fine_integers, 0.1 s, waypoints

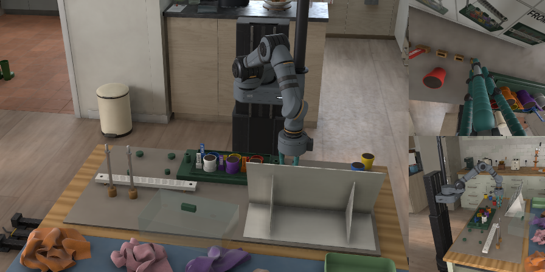R 573 171 59, 0 0 -100, 87 -49 0, 24. Base. Camera 2207 186 1141, -86 -17 -48, -19 98 -2
57304,17070,5895,-27132,-15773,42,2399,0,0,0

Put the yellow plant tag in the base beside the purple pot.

57303,17070,5595,-27094,-15781,-29,2399,-18,33,1
